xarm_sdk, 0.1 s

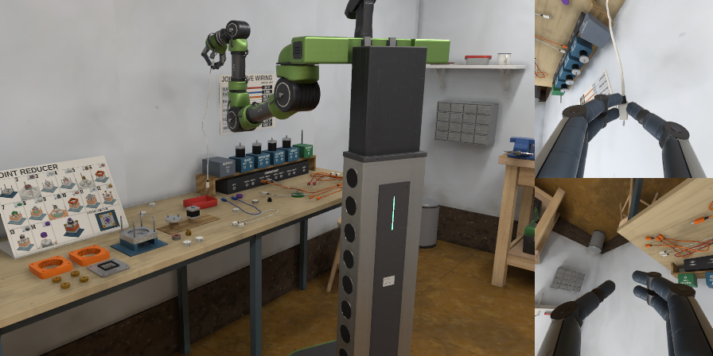R 491 -493 1093, 69 -41 -59, 34 91 -23, 23, tips 0 -20 145, 12 20 146, -12 20 146. L 651 336 1438, 73 -6 -68, 40 84 36, 6, tips 0 12 144, 12 -11 146, -12 -12 147. Base. Camera -1356 970 1443, 89 -39 -24, -41 -91 0
right.set_servo_cartesian([491.5, -493.0, 1093.4, -158.4, 50.4, 176.7])
right.set_gripper_position(157)
right.move_thumb(0.0, -20.4, 145.2)
right.move_index(11.5, 19.9, 146.3)
right.move_middle(-11.5, 19.9, 146.3)
left.set_servo_cartesian([651.0, 336.4, 1438.0, 152.3, 39.4, 136.0])
left.set_gripper_position(40)
left.move_thumb(0.0, 11.7, 144.4)
left.move_index(11.5, -10.6, 146.2)
left.move_middle(-11.5, -12.0, 146.9)
base.move(0.0, 0.0, 0.0)

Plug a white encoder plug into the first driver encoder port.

right.set_servo_cartesian([491.5, -493.1, 1093.3, -158.6, 50.4, 176.5])
right.set_gripper_position(158)
right.move_thumb(0.0, -20.7, 145.3)
right.move_index(11.5, 20.2, 146.4)
right.move_middle(-11.5, 20.2, 146.4)
left.set_servo_cartesian([651.0, 336.5, 1438.1, 152.2, 39.4, 135.9])
left.set_gripper_position(0)
left.move_thumb(0.0, -1.2, 138.9)
left.move_index(11.5, 0.2, 141.8)
left.move_middle(-11.5, 0.1, 142.2)
base.move(4.0, -13.3, 0.6)
